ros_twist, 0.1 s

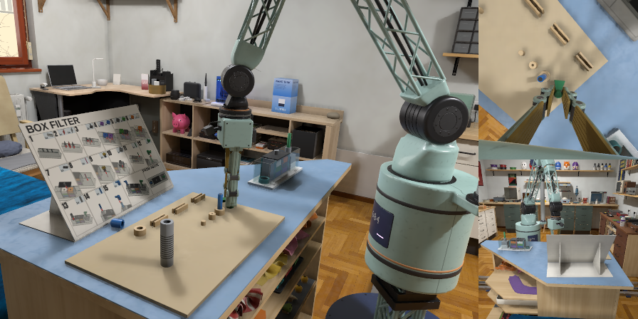R 625 4 42, 0 0 -100, 6 -100 0, 22. Base. Camera 751 1014 465, -14 -95 -29, -99 13 6

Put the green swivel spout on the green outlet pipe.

twist: {linear: {x: -0.002, y: -0.005, z: 0.090}, angular: {x: 0.00, y: 0.01, z: -0.04}}
gripper: {position: 0.010}
cmd_vel: {linear: {x: 0.000, y: 0.000}, angular: {z: 0.00}}
